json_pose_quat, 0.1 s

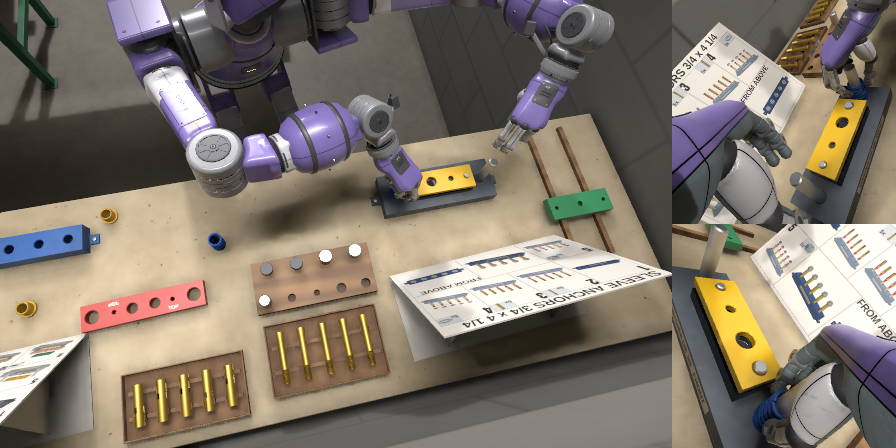R 485 195 71, 0 0 -100, 91 42 0, 24, tips 16 25 124, 24 64 125, 6 65 125, -10 43 55. L 499 424 186, 0 0 -100, -64 77 0, 54, tips 15 -12 124, 24 -82 125, 6 -82 125, -10 -40 66. Base. Camera 748 -120 920, -27 16 -95, 41 91 4
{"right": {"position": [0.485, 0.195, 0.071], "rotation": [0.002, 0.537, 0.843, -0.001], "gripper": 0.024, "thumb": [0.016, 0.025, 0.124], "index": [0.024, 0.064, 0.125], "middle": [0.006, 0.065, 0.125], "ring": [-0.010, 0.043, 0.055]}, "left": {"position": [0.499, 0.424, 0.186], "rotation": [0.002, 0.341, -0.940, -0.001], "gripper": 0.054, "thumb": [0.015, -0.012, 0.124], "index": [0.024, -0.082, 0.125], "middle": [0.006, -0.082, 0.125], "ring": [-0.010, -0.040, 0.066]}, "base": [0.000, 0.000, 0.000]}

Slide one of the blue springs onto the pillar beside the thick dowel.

{"right": {"position": [0.485, 0.195, 0.070], "gripper": 0.009, "thumb": [0.017, 0.034, 0.122], "index": [0.023, 0.059, 0.124], "middle": [0.006, 0.062, 0.124]}, "left": {"position": [0.498, 0.424, 0.186], "gripper": 0.055, "index": [0.024, -0.081, 0.125]}}
